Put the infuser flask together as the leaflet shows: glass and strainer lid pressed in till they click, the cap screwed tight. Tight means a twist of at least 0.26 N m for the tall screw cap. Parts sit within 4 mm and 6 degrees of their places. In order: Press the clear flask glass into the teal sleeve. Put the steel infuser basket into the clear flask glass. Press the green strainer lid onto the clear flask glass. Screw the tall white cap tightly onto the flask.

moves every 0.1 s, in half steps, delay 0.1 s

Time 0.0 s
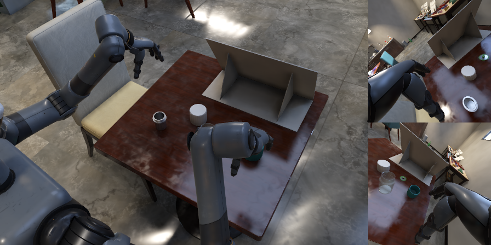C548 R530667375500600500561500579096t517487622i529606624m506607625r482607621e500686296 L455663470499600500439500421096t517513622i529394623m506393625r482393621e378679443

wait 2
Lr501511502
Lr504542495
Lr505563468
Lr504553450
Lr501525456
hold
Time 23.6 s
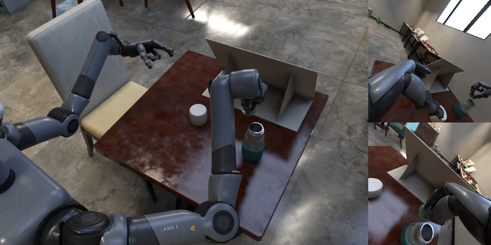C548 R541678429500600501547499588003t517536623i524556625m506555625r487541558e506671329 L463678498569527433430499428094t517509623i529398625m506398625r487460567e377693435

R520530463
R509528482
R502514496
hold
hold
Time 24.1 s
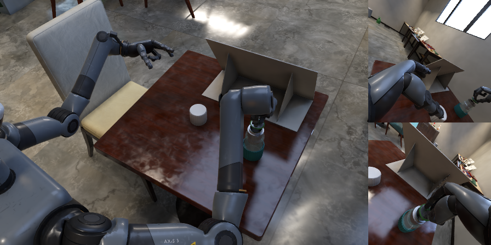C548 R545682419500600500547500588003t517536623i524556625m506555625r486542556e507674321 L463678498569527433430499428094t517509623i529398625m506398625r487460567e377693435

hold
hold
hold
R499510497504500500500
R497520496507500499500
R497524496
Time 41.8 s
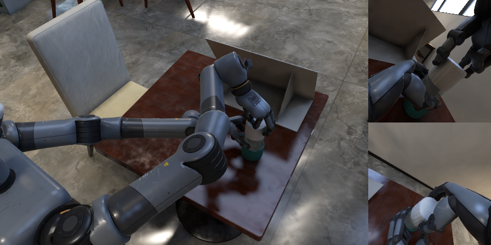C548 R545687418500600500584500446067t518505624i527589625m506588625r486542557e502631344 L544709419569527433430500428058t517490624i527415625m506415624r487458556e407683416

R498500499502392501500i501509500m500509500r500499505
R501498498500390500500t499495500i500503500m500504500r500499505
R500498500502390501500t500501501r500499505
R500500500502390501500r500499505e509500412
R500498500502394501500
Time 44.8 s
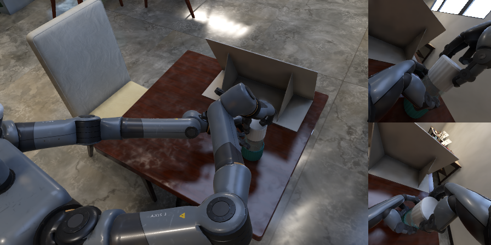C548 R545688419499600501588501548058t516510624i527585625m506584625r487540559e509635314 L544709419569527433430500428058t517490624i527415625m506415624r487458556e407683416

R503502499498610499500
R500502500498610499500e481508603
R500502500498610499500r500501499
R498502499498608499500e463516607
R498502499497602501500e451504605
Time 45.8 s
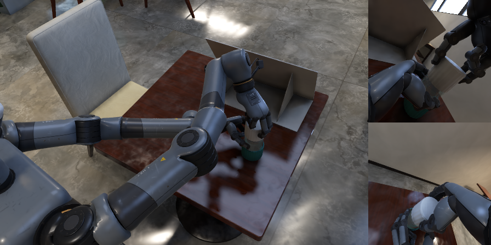C548 R545688418500600500548500412058t517509624i527584625m506584625r487542557e496638358 L544708419569527433430500428058t517490624i527416625m506415624r486457556e407683416

R500500500t502526496i499487499m500486497r500501499e498490499
R500498500t500508500i500496500m500496500r500501500e497486501
Rt500499500i500501500m500501500r500499500e497488501
R500496500500492500500t500499500i500502500r500499501
R500496500500458500500t500499500i500502500m500502500
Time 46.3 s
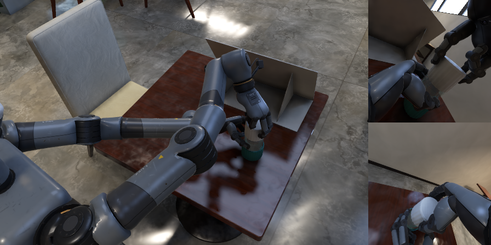C548 R545688418500600500550500413062t517507624i527586625m506585625r487542557e495636358 L544709419569527433430500428058t517490624i527416625m506415624r486457556e407683416

R502496501500422500500t499499500i500502500m500502500e541464420
R502498496502404501500t499494500i501506500m500507500r500500502
R499500497502394501500t499489499i501511500m500511499r500499505
R498500499502390501500t500491500r500499505
R499500502500390500500t500495500i500504500m500505500r500499506
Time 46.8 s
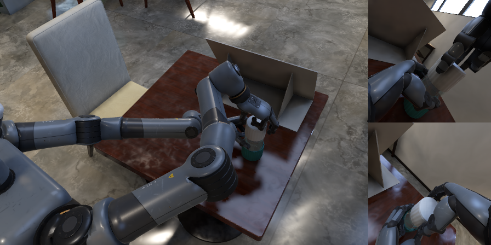C548 R545688419500600500599500484082t516497623i528596625m506595624r487541562e506629333 L544709419569527433430500428058t517490624i527416625m506415624r486457556e407683416

R499500502500390500500
R500500500502388501500t500501500r500500503e509500412
R499498497502392501500r500500502
R500496500502400501500
R502498501502406501500
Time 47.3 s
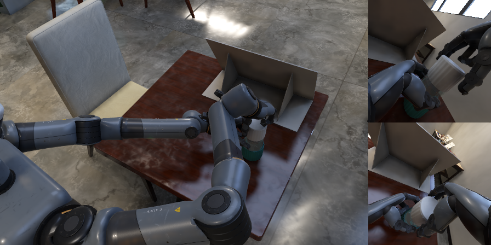C548 R545688419500600499573501568083t517497624i528597625m506597625r487540566e508629315 L544709419569527433430500428058t517490624i527415625m506415624r486457556e407683416

R502500501502412501500
R502498501502418501500
R502498501502418501500
R499498502502414501500e511550535
R499498502502410501500
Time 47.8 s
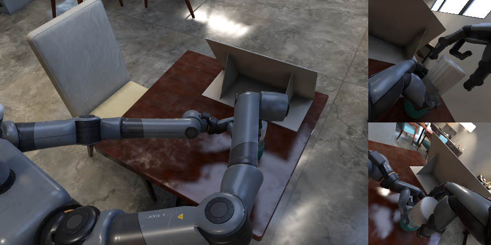C548 R545688420500600499492501600083t517497624i528597625m506597625r487540567e509636316 L544709419569527433430500428058t517490624i527416625m506415624r486457556e407683416

R503502499499408502500
R502500501500410500500t500503500i500499500m500498500
R497502501500440500500t500508500i499493500m500493500
R496502500499478502500t500512500i499489500m500488500 Lt503463491i499518498
R499504497t500512500i499490500m500488500
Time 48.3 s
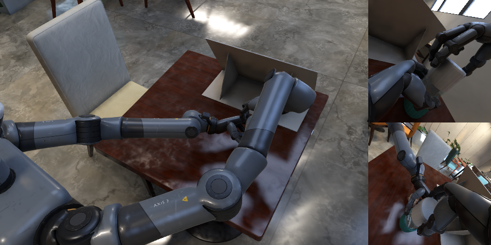C548 R544688420500600500436500577074t517502624i528592625m506593625r487540567e508643333 L544709419569527433430500428058t517490624i527416625m506415624r486457556e407683416

R500506500500506500500t500512500i499490500m500488500
R501506503500538500500t500499500i499489500m500499500
R502504501498576499500t501504500i500500499m500498499
R502506496500592500500t502519499i500495500m500492499r500500498
R502506496502590501500t502534495i499489499m500486497r500500497e500466423
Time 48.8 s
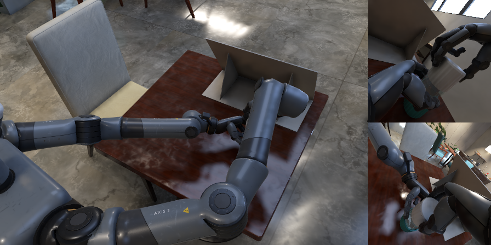C548 R544689420500600499477501597060t517508624i527584625m506585625r487540566e510641319 L544709419569527433430500428058t517489623i527415625m506414625r486457556e407683416

R501504498502586501500t502537493i499483499m500482496
R500504500500586500500t502536493i499481498m500480496r500500497
R500504500501586498500t503536492m500479495r500500497
R501504498501588498500
R501504498500594500500r500500497
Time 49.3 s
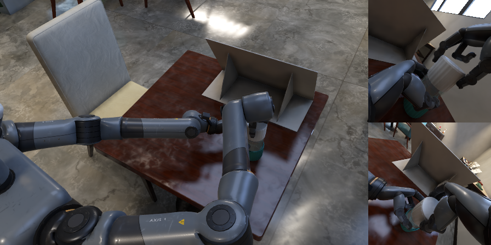C548 R545689420499600500555500584058t516510624i527584625m506586625r487540561e509635311 L544709419569527433430500428058t517489623i527415625m506414625r486457556e407683416

R503504499500600500500
R503504499498606499500
R503502499498610499500r500501498
R501502498498612499500
R501502498498612499500
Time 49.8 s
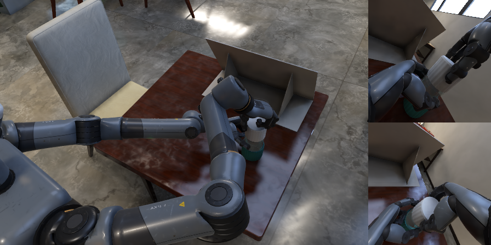C548 R545689419499600501600501499058t516510624i527584625m506585625r487541558e508637327 L544708419569527433430500428058t517490623i527415625m506415625r486457556e407683416

R500502500498610499500r500501498e473512606
R500502500498606499500
R498504499497602501500e452506606
R499504497497592501500t510537493r500501500e443494599
R496502498498558499500t518536493i499484498r500501500 Lt507464492i499518497m499519496
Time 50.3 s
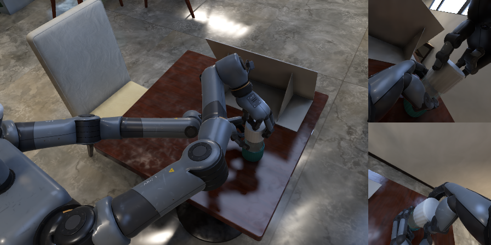C548 R546689418501600500558499418057t504511622i527582625m506587624r486542556e498638354 L544708417567527431429500430059t513489623i527415625m506414626r486457556e406683417

R495502502502524501500
Rt521536493
R498504504 Lt508462492i499517498m499516496
hold
Rt517537492i498483498m499478496
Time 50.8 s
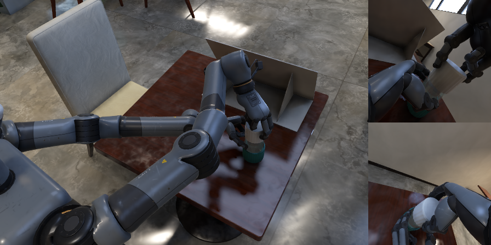C548 R545689417501600499551499414058t510510623i527583625m506586624r486543556e496638357 L543708418567527431429499430057t514490623i527416625m506416625r486457556e405683418

hold
Rt518537492i498483498m499478496
hold
hold
Lt507472496i499514499m499513498
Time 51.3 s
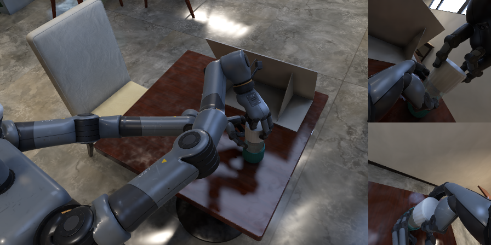C548 R545689418501600499551499414058t512510623i527583624m506586624r486543556e496638357 L543708418567527431428499430057t515489623i527415625m506415626r486457556e405683418

Lt502491500i500505500m500505500
Rt517537492i498482498m499478496 L512504504t500501500i500499500m500499500
Lt499502500i500499500e509492491
Rt506535492i497479498m499479496 L507502499t500503500i500497500m500496500
Rt499535492i497479498m499481496 L491496518t500502500i500498500m500497500
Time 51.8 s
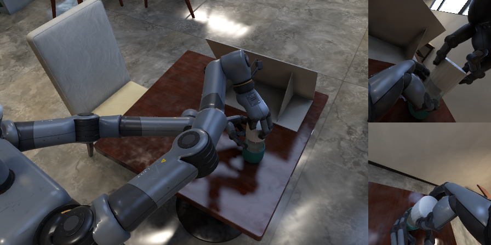C548 R545689417501600499549499413057t528511624i527585625m506584624r486543556e496639357 L543708419568527432430499429062t515492623i527413625m506414626r486457556e406683418

R499504506502500501500t499527496i498484499m499486498 L470488536t501505500i500495500m500494500r500501502
R499502506502496501500t499509500i499495500m500495500e499490497 L448478551t501510500i501490500m500490499r500501505
R500502504502492501500t501500500i500501500m500501500e502484492 L437468559t501514501i501486500m500486499r500501505
R501500503502492501500t501500500i500502500e502486492 L437458559t501513500i501487499m500486499r500501505
R501494503t501499500i500502500m500502500e500488496 L442452553i501494499m500493499r500501505e440494552
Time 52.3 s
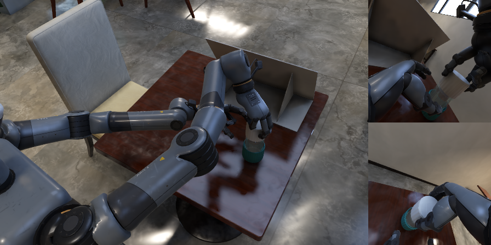C548 R545689418501600499551499414061t527509624i527587625m506585624r486543556e496637357 L532702431569527433431499428088t515505624i529399625m506401625r487458561e394688427

R502472501t501498500i500502500m500502500e498482499 L453460541i500499500r500501504e453488541
R501446498t499494499i500505500m500505500r500499502e495468497 L466468530t501501500i500501501r500501503e466488530
R500428487502492501500t494489499i501510500m500512500r500499505e498444478 L484480514
R502426471500484500500t492486500i501511501m500517500r500499505e504430454 L494492503
R506436455500476500500t492489500i501508500m500512500r500499505e517436430
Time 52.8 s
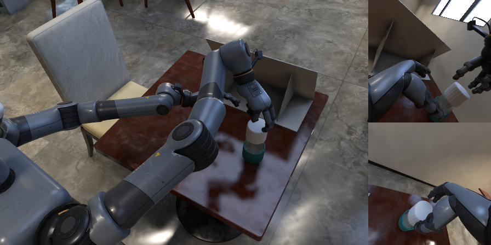C548 R545676417500600500556500417078t525500624i528595625m506594625r487542560e495629356 L522694440569527433431499428096t517510623i529398625m506397624r487460566e383686436

R509448446500468500500t495495500i500504500m500504500r500499505e526450414
R508454443500466500500t497499500r500499504
R507458445500468500500t498500500i500502499r500499503 L501500498
R506464455499472502500m500499500
R505474469499480502500
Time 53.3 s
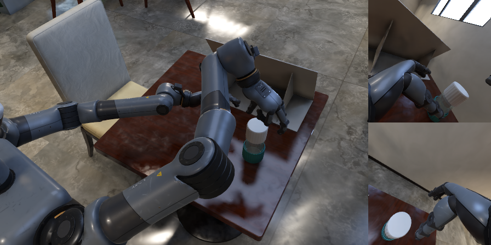C548 R547663402501600500577500436092t518492624i529601625m506602625r487540566e500616333 L522694440569527433430499428095t517510623i529399625m506397624r487460566e383686436

R503486486500490500500
hold
R500500500
hold
hold
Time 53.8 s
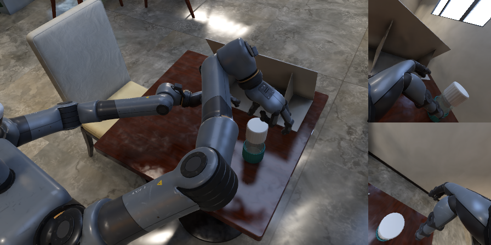C548 R548660399501600500581500442093t517492623i529601625m506601625r487540566e501615326 L522694440569527433430499428095t517510623i529399625m506397624r487460566e383686436

hold
L500500500
hold
hold
hold
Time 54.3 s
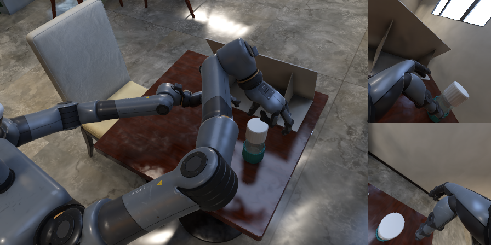C548 R548661399500600500581500442093t517492623i529601625m506601625r487540566e501615326 L522694440569527433430499428095t517510623i529399625m506397624r487460566e383686436

done
